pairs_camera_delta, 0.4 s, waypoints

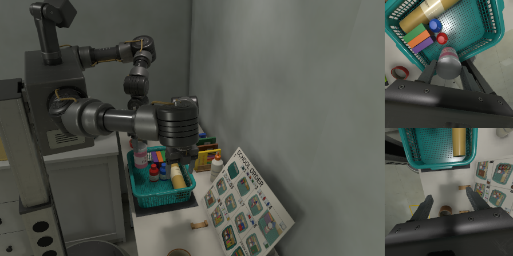R -48 167 1149, -12 81 57, 91 -14 39, 80. L -228 79 1354, -4 86 51, -46 43 -77, 58. Base. Camera 1820, 4 -86 -51

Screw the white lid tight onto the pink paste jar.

R: position x=-58 y=-13 z=+83 rotation rx=+19.7 ry=-13.2 rz=+11.1 | L: position x=-5 y=-16 z=+3 rotation rx=+2.0 ry=-41.6 rz=-24.7 grip=-11 | base forward=+0 left=+0 turn_left=+0.0
